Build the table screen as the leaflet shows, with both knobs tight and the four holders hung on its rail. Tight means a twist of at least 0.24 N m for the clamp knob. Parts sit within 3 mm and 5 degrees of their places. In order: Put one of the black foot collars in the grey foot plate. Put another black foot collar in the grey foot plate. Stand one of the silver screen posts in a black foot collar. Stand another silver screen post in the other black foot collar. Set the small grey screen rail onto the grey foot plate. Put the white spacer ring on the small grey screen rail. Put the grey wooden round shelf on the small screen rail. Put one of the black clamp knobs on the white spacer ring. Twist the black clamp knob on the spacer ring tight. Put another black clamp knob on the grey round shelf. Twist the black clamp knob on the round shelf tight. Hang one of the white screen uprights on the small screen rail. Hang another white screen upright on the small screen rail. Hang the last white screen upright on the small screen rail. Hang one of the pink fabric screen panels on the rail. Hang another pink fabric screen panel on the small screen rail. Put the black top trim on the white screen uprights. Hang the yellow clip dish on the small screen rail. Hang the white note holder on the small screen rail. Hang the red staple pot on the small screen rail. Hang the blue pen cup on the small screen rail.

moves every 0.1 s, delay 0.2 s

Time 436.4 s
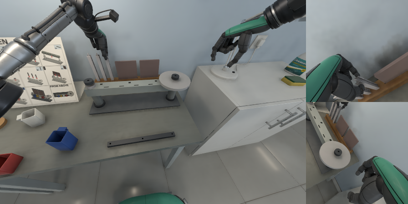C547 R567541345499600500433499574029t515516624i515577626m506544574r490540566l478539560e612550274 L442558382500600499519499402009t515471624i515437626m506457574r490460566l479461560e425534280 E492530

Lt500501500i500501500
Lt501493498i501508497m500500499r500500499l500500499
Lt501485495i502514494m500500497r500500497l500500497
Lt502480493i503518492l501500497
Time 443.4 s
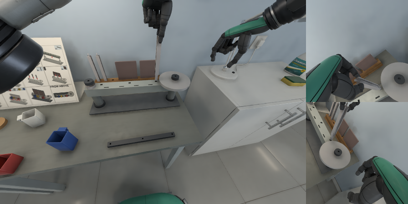C546 R566541344499600500434499575029t515516624i515577626m506544574r490540566l478539560e610551273 L506527352500600500516500401004t515468624i516442625m507455563r490457556l478458551e447513282 E492530

L499501500e495495498
Le496498499
L500500500
L500501499
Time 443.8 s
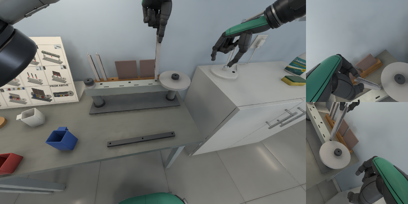C547 R567541345499600500433499575029t515516624i515577626m506544574r490540566l478539560e612551275 L507527352500600500517500401004t515468624i516442625m507455563r490457556l478458551e448511281 E492530

L500502498
L499502499
hold
L499501501
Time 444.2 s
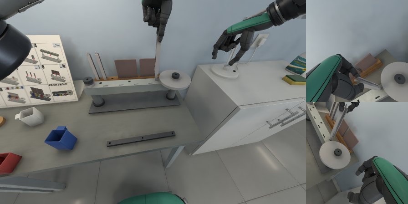C547 R567540344499600501433499575029t515516624i515577626m506544574r490540566l478539560e612550274 L507527352500600500517500401004t515468624i516442625m507455563r490457556l478458551e448510280 E492530

L500501500t501483494i503518493
L500502499
L500502499
L500502500
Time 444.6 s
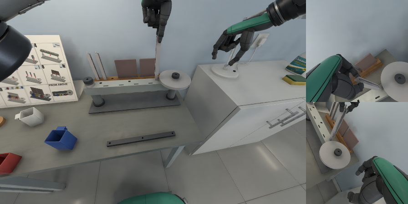C547 R567540344499600500433499575029t515516624i515577626m506544574r490540566l479539560e612550274 L507527352500600500517500401001t516466624i516444624m507455563r490457556l479458551e447510280 E492530

L500502500
L500503499
L500504499
L500505500
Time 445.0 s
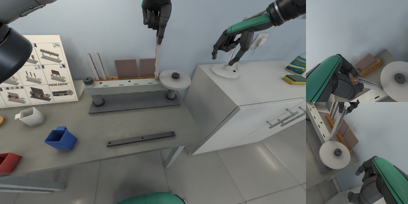C547 R567540344499600500433499575029t515516624i515577626m506544574r490540566l479539560e612550274 L507528352500600500517500401001t515466624i516444625m507455563r490457556l479458551e447511280 E492530

L500504500
L500504500
L500504500
L500504500
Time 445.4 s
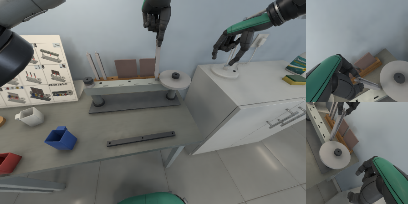C547 R567540344499600500433499575029t515516624i515577626m506544574r490540566l479539560e612550274 L507530352500600500517500401001t515466624i516444625m507455563r490457556l479458551e446512281 E492530

L500504500
L500505499
L500505499
L500504499
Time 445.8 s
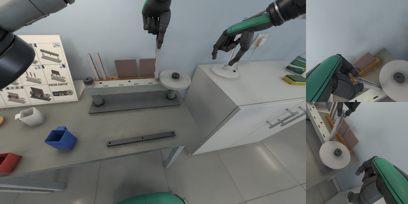C547 R567540344499600500433499575029t515516624i515577626m506544574r490540566l479539560e612550274 L507532352500600500517500401001t515466624i516444625m507455563r490457556l479458551e446513281 E492530

L500503499
L500503499
L499503500
L499502500
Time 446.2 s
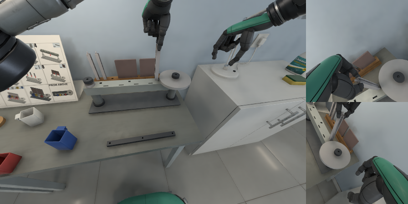C547 R567540344499600500433499575029t515516624i515577626m506544574r490540566l479539560e612550274 L507534352500600500517500401001t515466624i516444625m507455563r490457556l479458551e445514281 E492530

L500502499
L500502499
L499503500
hold
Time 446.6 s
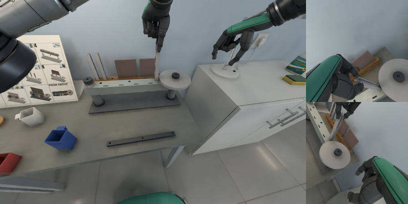C547 R567540344499600500433499575029t515516624i515577626m506544574r490540566l479539560e612550274 L507535352500600500517500401001t515466624i516444625m507455563r490457556l479458551e445514281 E492530

L500500500
hold
L500500500
hold
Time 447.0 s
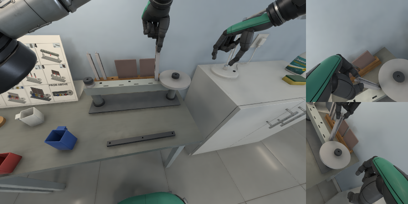C547 R567540344499600500433499575029t515516624i515577626m506544574r490540566l479539560e612550274 L507535352500600500517500401001t515466624i516444625m507455563r490457556l479458551e445515282 E492530

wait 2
Lt502486495i503514494
Lt501495498i501505498
Lt500501500i499500500
Lt499501500i499499500
Lt500501500i500498500
Lt500502500i500498500
Lt500505500i500494500m500500501r500500501l500500501
Lt500508500i499490500m500502504r500502504l500501501
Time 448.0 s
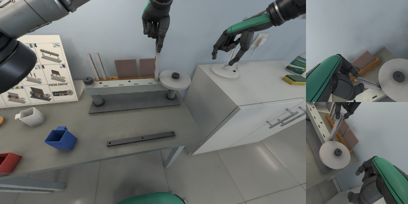C547 R567540344499600500433499575029t515516624i515577626m506544574r490540566l479539560e612550274 L507535352500600500517500401004t516468624i516442625m507455563r490457556l479458551e445515281 E492530

Lt499505500m500502507r500501504l500502505
Lm500501507r500502507
Li500498500m500500506r500501506l500501505
Lm500499503r500501505l500501504
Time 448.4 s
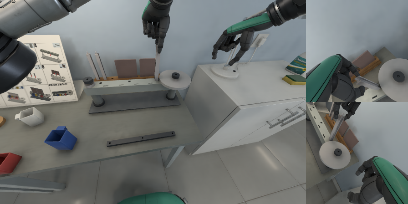C547 R567540344499600500433499575029t515516624i515577626m506544574r490540566l479539560e612550274 L507535352500600500517500401015t515475624i515433625m507457567r490458559l479460553e445515281 E492530

L500498500m500500502
L500493499m500500502
L500489499r500500501
L500491499
